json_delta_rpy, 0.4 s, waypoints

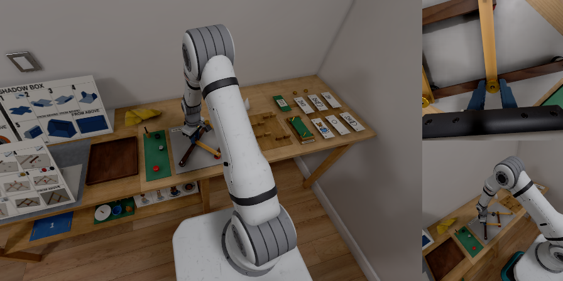R 571 72 54, -1 0 -100, -67 75 1, 24. Base. Head -14 53. Camera -4 132 803, 58 -14 -80, -24 -97 0

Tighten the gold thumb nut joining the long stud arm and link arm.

{"arm": {"position": {"x": 0.2, "y": -0.1, "z": 0.6}, "rotation": {"roll": 0.0, "pitch": 0.0, "yaw": -6.6}, "grip": 0.16}, "base": {"forward": 0.3, "left": 0.0, "turn_left": 0.0}}
